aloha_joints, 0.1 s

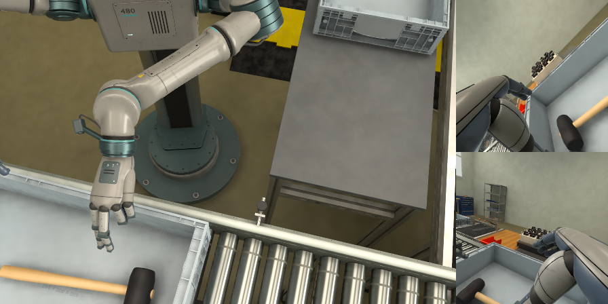R joints 150 59 52 91 96 47 -148, 640 -242 497, 38 49 -78, 92 -17 35, 93, tips 15 -10 122, 21 103 119, 4 105 123, -13 105 119, -28 102 98. L joints 128 15 69 78 -87 -65 75, 676 -36 409, 39 5 -92, -90 24 -37, 93, tips 15 10 122, 24 -103 119, 7 -105 123, -8 -31 78, -18 -32 70. Torso joints 794. Camera 921 166 1235, -41 2 -91, 6 100 -1
[2.238, 0.270, 1.208, 1.365, -1.511, -1.138, 1.303, 1.00, 0.015, 0.010, 0.122, 0.024, -0.103, 0.119, 0.007, -0.105, 0.123, -0.008, -0.031, 0.078, -0.018, -0.032, 0.070, 2.621, 1.036, 0.903, 1.583, 1.677, 0.828, -2.579, 1.00, 0.015, -0.010, 0.122, 0.021, 0.103, 0.119, 0.004, 0.105, 0.123, -0.013, 0.105, 0.119, -0.028, 0.102, 0.098, 0.794]

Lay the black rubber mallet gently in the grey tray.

done
